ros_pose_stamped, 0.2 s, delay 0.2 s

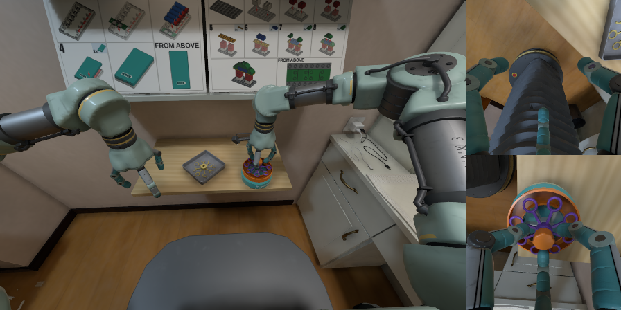R 513 -122 103, -1 -1 -100, 92 -39 -1, 42, tips 0 -29 146, 25 14 147, -25 14 147. L 396 232 160, 0 0 -100, 94 -35 0, 99, tips 0 58 147, 50 -29 147, -50 -29 147. Base. Head -3 44. Camera 108 -3 535, 71 -4 -70, -5 -100 0
right_pose: {position: {x: 0.5129, y: -0.1218, z: 0.1028}, orientation: {x: -0.834, y: -0.552, z: 0.005, w: 0.000}}
right_gripper: {position: 0.0416}
right_thumb: {thumb_x: 0.0000, thumb_y: -0.0291, thumb_z: 0.1462}
right_index: {index_x: 0.0249, index_y: 0.0143, index_z: 0.1466}
right_middle: {middle_x: -0.0248, middle_y: 0.0141, middle_z: 0.1466}
left_pose: {position: {x: 0.3956, y: 0.2324, z: 0.1603}, orientation: {x: 0.822, y: 0.569, z: 0.001, w: 0.001}}
left_gripper: {position: 0.0993}
left_thumb: {thumb_x: 0.0000, thumb_y: 0.0575, thumb_z: 0.1469}
left_index: {index_x: 0.0499, index_y: -0.0290, index_z: 0.1468}
left_middle: {middle_x: -0.0502, middle_y: -0.0288, middle_z: 0.1468}
base: {forward: 0.0000, left: 0.0000, turn_left: 0.000}
head: {pan: -0.049, tilt: 0.769}

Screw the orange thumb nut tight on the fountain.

right_pose: {position: {x: 0.5129, y: -0.1222, z: 0.1026}, orientation: {x: -0.462, y: -0.887, z: 0.005, w: 0.002}}
right_gripper: {position: 0.0419}
right_thumb: {thumb_x: 0.0000, thumb_y: -0.0292, thumb_z: 0.1462}
right_index: {index_x: 0.0249, index_y: 0.0142, index_z: 0.1466}
right_middle: {middle_x: -0.0251, middle_y: 0.0143, middle_z: 0.1467}
left_pose: {position: {x: 0.3955, y: 0.2325, z: 0.1603}, orientation: {x: 0.822, y: 0.569, z: 0.002, w: 0.000}}
left_gripper: {position: 0.0996}
left_thumb: {thumb_x: 0.0000, thumb_y: 0.0577, thumb_z: 0.1469}
left_index: {index_x: 0.0496, index_y: -0.0285, index_z: 0.1468}
left_middle: {middle_x: -0.0505, middle_y: -0.0290, middle_z: 0.1468}
base: {forward: -0.0001, left: 0.0001, turn_left: 0.000}
